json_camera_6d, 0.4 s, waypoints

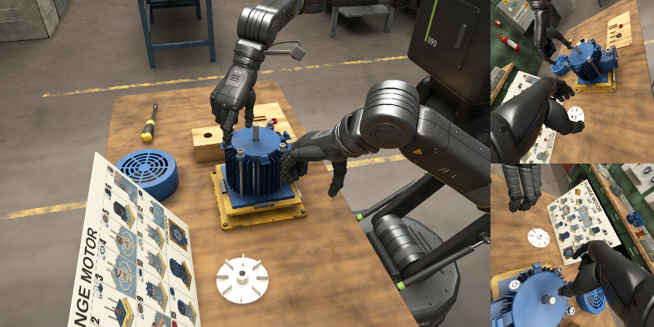R -15 -70 807, 0 76 64, -53 55 -65, 47, tips 15 3 126, 15 88 124, 6 44 75, -10 40 66, -21 39 59. L 130 32 679, 1 77 64, 73 43 -54, 59, tips 15 -10 125, 21 -84 126, 4 -84 125, -13 -85 122, -28 -87 109. Base. Camera 702, -1 -77 -64
{"right": {"position": [-0.015, -0.070, 0.807], "rotation": [0.851, 0.338, -0.403, -0.525, 0.549, -0.650], "gripper": 0.047, "thumb": [0.015, 0.003, 0.126], "index": [0.015, 0.088, 0.124], "middle": [0.006, 0.044, 0.075], "ring": [-0.010, 0.040, 0.066], "little": [-0.021, 0.039, 0.059]}, "left": {"position": [0.130, 0.032, 0.679], "rotation": [0.688, -0.471, 0.551, 0.725, 0.433, -0.536], "gripper": 0.059, "thumb": [0.015, -0.010, 0.125], "index": [0.021, -0.084, 0.126], "middle": [0.004, -0.084, 0.125], "ring": [-0.013, -0.085, 0.122], "little": [-0.028, -0.087, 0.109]}, "base": [0.000, 0.000, 0.000]}

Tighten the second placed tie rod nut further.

{"right": {"position": [-0.035, -0.112, 0.861], "rotation": [0.912, 0.321, -0.254, -0.402, 0.585, -0.704], "gripper": 0.030, "thumb": [0.015, 0.014, 0.110], "index": [0.016, 0.069, 0.108], "middle": [0.007, 0.043, 0.074], "ring": [-0.010, 0.040, 0.066], "little": [-0.021, 0.039, 0.059]}, "left": {"position": [0.130, 0.032, 0.679], "rotation": [0.689, -0.471, 0.551, 0.725, 0.433, -0.535], "gripper": 0.060, "thumb": [0.015, -0.009, 0.125], "index": [0.021, -0.084, 0.126], "middle": [0.004, -0.084, 0.125], "ring": [-0.013, -0.085, 0.122], "little": [-0.028, -0.087, 0.109]}, "base": [0.000, 0.000, 0.000]}
